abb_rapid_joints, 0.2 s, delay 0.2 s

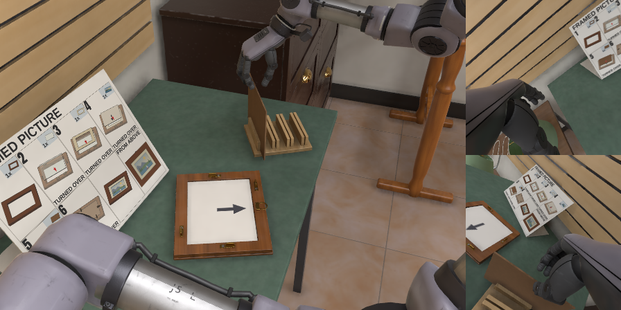R joints 19 29 75 51 -66 -41, 549 -434 1040, 0 0 -100, 87 50 0, 18, tips 15 30 124, 22 64 125, 5 63 125, -12 64 122, -32 65 110. L joints 22 23 85 23 -70 -2, 593 425 1119, 0 0 -100, -100 0 0, 96, tips 15 12 123, 26 -105 124, 5 -106 125, -16 -106 122, -40 -102 103. Torso joints 713. Camera 247 604 1667, 26 -74 -62, -94 -33 -1
T_ROB_R: MoveAbsJ [18.9,28.7,74.5,50.6,-66.4,-41.3], vmax, fine, tool0;
T_ROB_R: g_MoveTo 18.2;
T_ROB_R: Set_thumb [15.1,30.2,124.0];
T_ROB_R: Set_index [21.9,63.8,125.4];
T_ROB_R: Set_middle [5.0,63.0,124.8];
T_ROB_R: Set_ring [-12.3,64.1,122.1];
T_ROB_R: Set_little [-31.7,64.6,109.5];
T_ROB_L: MoveAbsJ [22.0,22.5,84.8,23.2,-70.2,-2.1], vmax, fine, tool0;
T_ROB_L: g_MoveTo 96.0;
T_ROB_L: Set_thumb [15.0,11.9,123.1];
T_ROB_L: Set_index [25.9,-105.4,124.4];
T_ROB_L: Set_middle [5.0,-106.2,125.3];
T_ROB_L: Set_ring [-16.1,-106.3,121.7];
T_ROB_L: Set_little [-39.7,-102.0,103.2];
Set_torso [712.5];

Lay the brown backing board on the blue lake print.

T_ROB_R: MoveAbsJ [19.6,28.0,71.9,50.6,-65.3,-43.0], vmax, fine, tool0;
T_ROB_R: g_MoveTo 18.0;
T_ROB_R: Set_thumb [15.2,30.2,123.9];
T_ROB_R: Set_index [21.9,63.8,125.3];
T_ROB_R: Set_middle [5.0,63.3,124.7];
T_ROB_R: Set_ring [-12.3,64.6,122.1];
T_ROB_R: Set_little [-31.4,64.6,109.5];
